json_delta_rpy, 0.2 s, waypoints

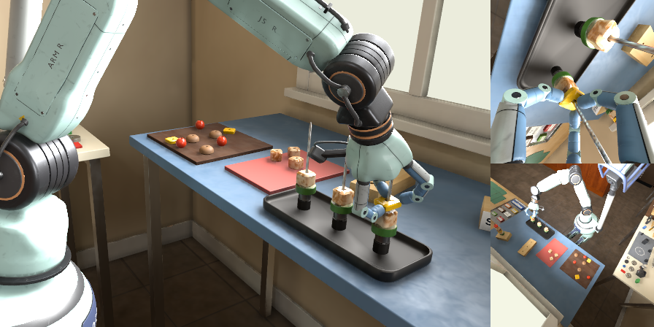R 516 -167 96, 44 19 -88, 81 34 48, 26, tips 0 -22 132, 11 11 128, -19 16 132. Base. Camera 108 -740 405, 26 90 -35, 96 -27 3

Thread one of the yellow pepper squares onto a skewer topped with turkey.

{"arm": {"position": {"x": -1.1, "y": 1.9, "z": -0.9}, "rotation": {"roll": 0.0, "pitch": 0.1, "yaw": 0.1}, "grip": 0.16, "thumb": {"thumb_x": 0.0, "thumb_y": 0.0, "thumb_z": -0.5}, "index": {"index_x": 1.2, "index_y": 0.0, "index_z": 0.5}, "middle": {"middle_x": 1.0, "middle_y": -0.5, "middle_z": -1.0}}, "base": {"forward": 0.0, "left": 0.1, "turn_left": 0.0}}
